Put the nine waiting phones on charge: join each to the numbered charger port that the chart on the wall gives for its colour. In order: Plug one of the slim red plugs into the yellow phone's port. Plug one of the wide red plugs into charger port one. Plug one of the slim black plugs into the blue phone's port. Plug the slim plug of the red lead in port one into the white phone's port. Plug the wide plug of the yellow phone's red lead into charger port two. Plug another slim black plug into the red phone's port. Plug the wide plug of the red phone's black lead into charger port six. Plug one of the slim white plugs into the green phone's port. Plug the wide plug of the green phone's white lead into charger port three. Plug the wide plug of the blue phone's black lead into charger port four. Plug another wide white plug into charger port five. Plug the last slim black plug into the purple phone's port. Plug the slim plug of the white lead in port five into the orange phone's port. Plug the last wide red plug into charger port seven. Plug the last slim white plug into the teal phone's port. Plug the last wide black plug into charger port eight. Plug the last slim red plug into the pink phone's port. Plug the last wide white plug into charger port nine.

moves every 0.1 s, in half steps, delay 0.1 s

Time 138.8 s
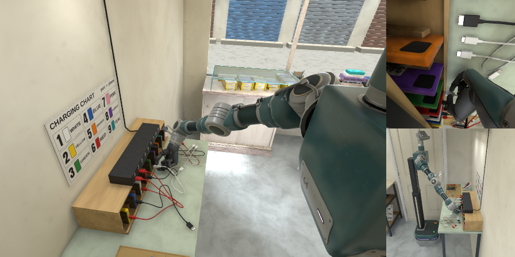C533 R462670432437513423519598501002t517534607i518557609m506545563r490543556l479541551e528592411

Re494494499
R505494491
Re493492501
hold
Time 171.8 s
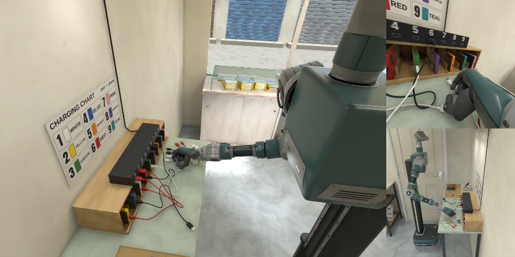C533 R484679447444582490440469574004t519534606i518563608m506543575r490540566l479539559e600619412

R533504458500474500500t498496501
R534500456500472500500
R532502457500472500500t499497501
R529502459500474500500
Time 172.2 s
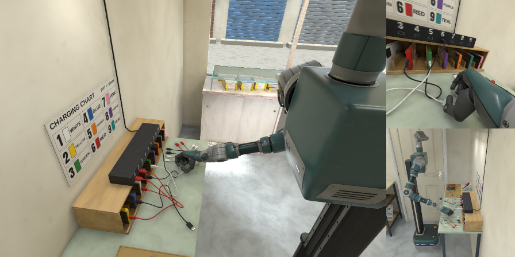C533 R490679439447583481428469563007t517531606i518563608m506543575r490540566l479539559e606613419

R522502470500480500500
R515500478500486500500
hold
Rt500501500
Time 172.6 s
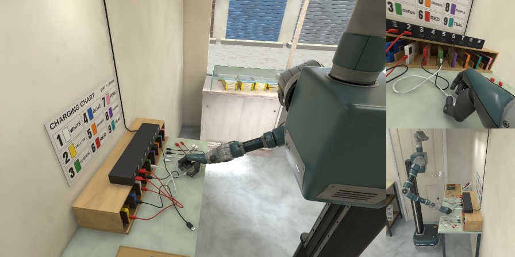C533 R495679433451583473420469552008t517530607i518563608m506543575r490540566l479539559e609608424

Rt501502500
hold
hold
hold
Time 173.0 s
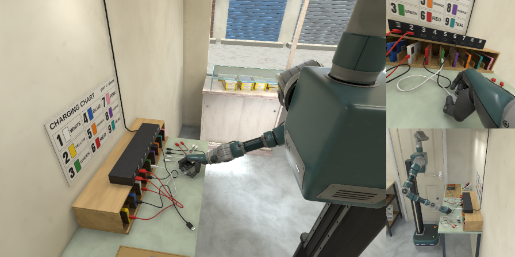C533 R495679433451583473420469551007t518531607i518563608m506543575r490540566l479539559e609608425

R499500498
hold
R499500498
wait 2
R500492500t499494500i499506500
R501486502499502498500
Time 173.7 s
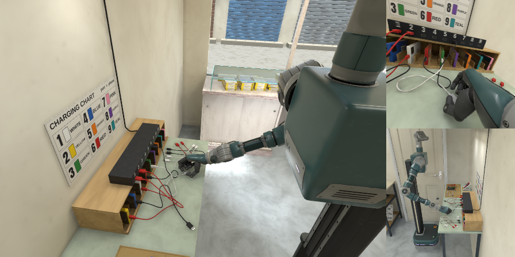C533 R495679433451583473420469551007t518531607i518563608m506543575r490540566l479539559e609608425

R510492513490516490500
R516502520481532482500
R514508517476540476500e500498503
R502510506476540476500e490506500
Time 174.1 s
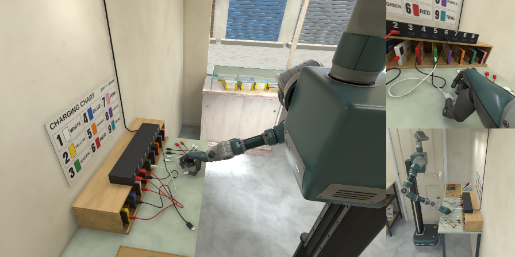C533 R497679436454584472426480564016t517525607i517569608m506543575r490540566l479539559e610606426

R495512497481536479500e484516492
R493514495485530484500e485520484
R496514495491518492500e489518486
R500518497t500499500e493510491
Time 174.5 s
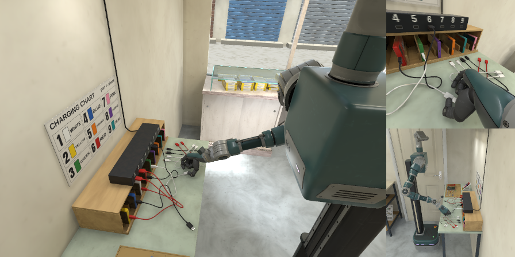C533 R496681436458586471442499582015t517526606i517569608m506543575r490540566l479539559e608609424

Rt500499501e496506495
R502514499502500499500
R499512498
Rt497498503
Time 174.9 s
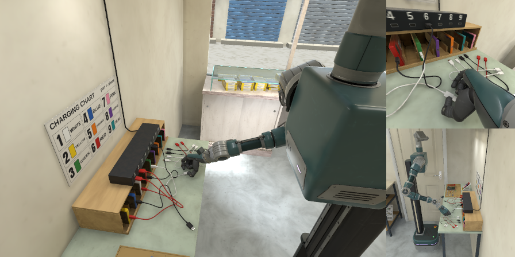C533 R497682436458586471443500582014t519527604i517569608m506543575r490540566l479539559e607610423

R499510498
Rt496497504
R502502496502504499500
R502496493502508499500t495497504
R504498489503512500500t495496504
